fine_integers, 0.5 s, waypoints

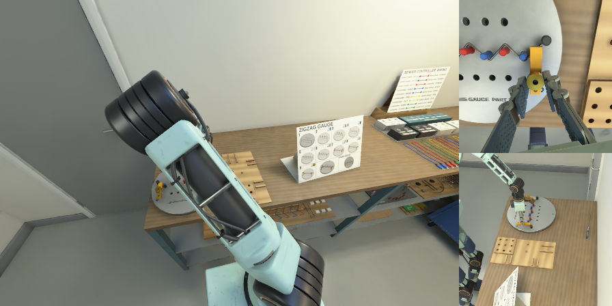R 481 135 65, 0 0 -100, 26 -96 0, 27. Base. Camera 2 120 693, 71 -15 -69, -20 -98 0
48117,13537,6508,-31095,-4150,-30,2689,0,0,0

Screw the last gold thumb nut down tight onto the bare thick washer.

48488,13360,7208,-31332,1784,-228,3851,-5,-3,0
